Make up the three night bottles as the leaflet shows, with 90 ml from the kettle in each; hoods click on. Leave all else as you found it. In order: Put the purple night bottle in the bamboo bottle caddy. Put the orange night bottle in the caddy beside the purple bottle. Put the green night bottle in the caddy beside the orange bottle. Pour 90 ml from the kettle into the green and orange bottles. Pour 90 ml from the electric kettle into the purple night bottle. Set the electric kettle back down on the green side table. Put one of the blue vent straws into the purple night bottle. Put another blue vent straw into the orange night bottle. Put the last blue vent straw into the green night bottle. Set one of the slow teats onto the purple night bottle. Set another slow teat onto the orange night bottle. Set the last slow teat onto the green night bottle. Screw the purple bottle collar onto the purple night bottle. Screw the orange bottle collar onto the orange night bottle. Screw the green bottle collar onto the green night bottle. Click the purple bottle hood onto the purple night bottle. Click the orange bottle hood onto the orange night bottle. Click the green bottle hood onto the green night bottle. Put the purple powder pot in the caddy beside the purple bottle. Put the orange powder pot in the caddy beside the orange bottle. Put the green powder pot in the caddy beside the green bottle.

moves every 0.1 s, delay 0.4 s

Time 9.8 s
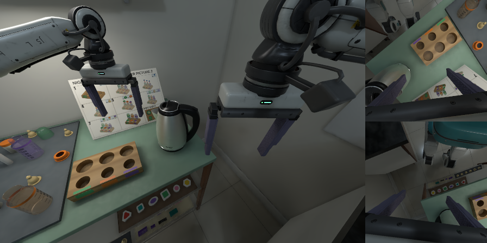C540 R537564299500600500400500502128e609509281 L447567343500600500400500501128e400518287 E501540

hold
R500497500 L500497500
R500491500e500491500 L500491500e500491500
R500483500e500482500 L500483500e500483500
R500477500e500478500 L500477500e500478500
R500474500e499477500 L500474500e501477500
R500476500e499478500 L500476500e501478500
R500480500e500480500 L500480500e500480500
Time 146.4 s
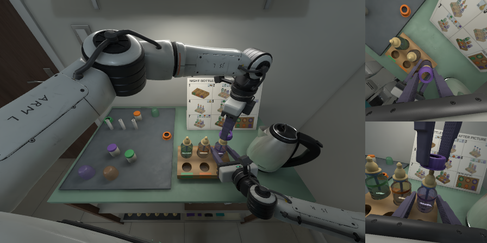C544 R546620333487542590599500515063e622572244 L547592330500600500562500578045e477517306 E512544

L500508501
L499518502
L500523501
L500523500
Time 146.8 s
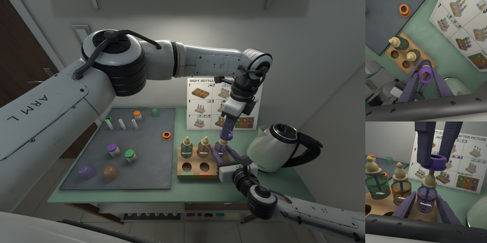C544 R546620333487542590599500515063e623572244 L547592330500600500562500578045e476517306 E512544

L500519500
L500515500
L500510500
L500505500
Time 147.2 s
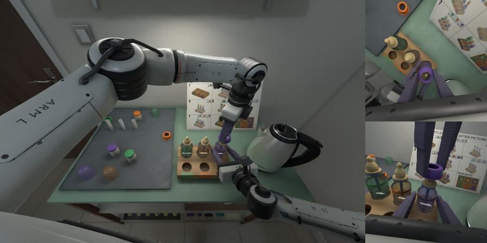C544 R547620333487542590599500515063e623572244 L547599330500600500562500578045e477521306 E512544

L500502500
hold
hold
hold
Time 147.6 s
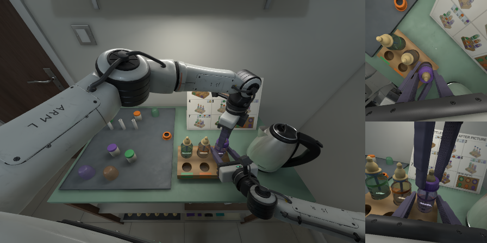C544 R547620333487542590599500515063e623572244 L547605330500600500562500578045e477524307 E512544

hold
hold
hold
hold
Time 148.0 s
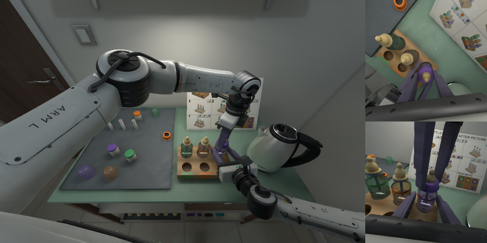C544 R547620333487542590599500515063e623572244 L547606330500600500562500578045e477524307 E512544

hold
R500500500500500500485 L500500500500500500504
hold
hold
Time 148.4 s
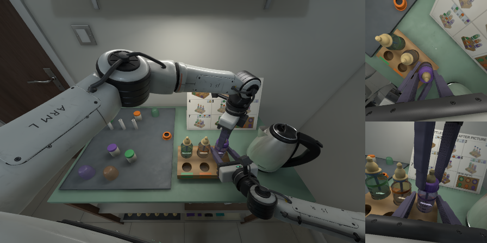C544 R547620333487542590599500515063e623572244 L547606330500600500562500578045e477524307 E512544

hold
hold
hold
R500500500500500500493 L501500500500503500500
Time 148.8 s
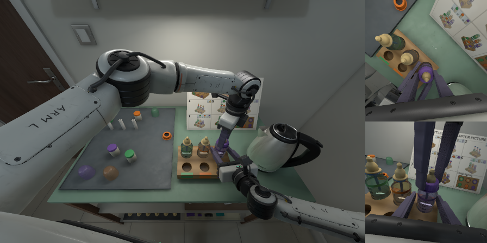C544 R547620333487542590599500515063e623572244 L547606330500600500562500578045e477524307 E512544

R500500500500500500504 L500501500500521500500
L500501500500541500500
L500501500500550500500
L500501500500551500500
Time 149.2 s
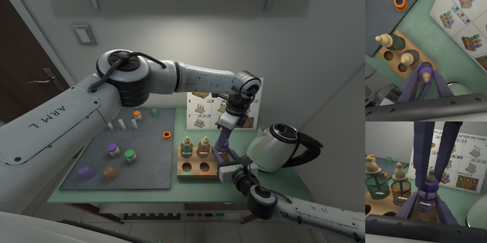C544 R547620333487542590599500514054e623572244 L547606330500600500562500578045e477524307 E512544

L500501500500551500500
L500501500500551500500
L500501500500551500500
L500501500500551500500
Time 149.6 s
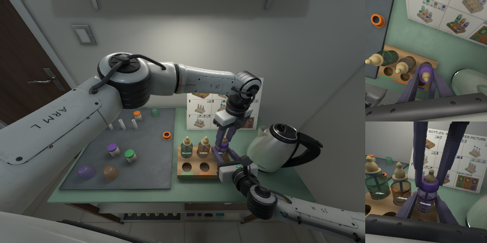C544 R547620333487542590599500514054e623572244 L547606330500600500593500537045e477526307 E512544

L500501500500551500500
L500501500500552500500
L500501500500552500500
L500501500500551500500
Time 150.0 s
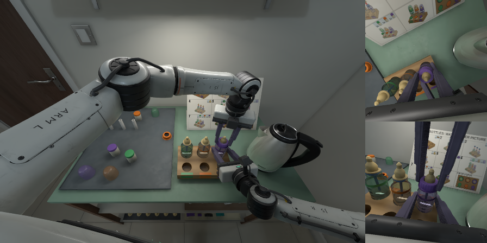C544 R547620333487542590599500514054e623572244 L547606330500600500592500461045e476528308 E512544

L500501501500551500500
L500501501500551500500
L500501500500551500500
L500501500500551500500
